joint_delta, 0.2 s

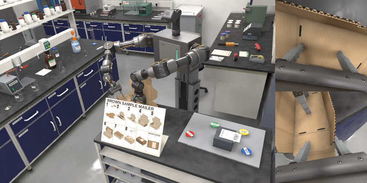R joints 81 49 -110 94 -32 24 48, 518 -209 918, 0 70 -71, 100 2 1, 67. L joints 93 -5 -117 86 -63 4 3, 481 -11 905, 0 0 -100, 2 -100 0, 99. Torso joints 804. Base. Camera 1415 1117 1995, -53 -65 -54, -73 68 -9

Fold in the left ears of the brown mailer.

R499503501511500494503499 L493498495492504499496501
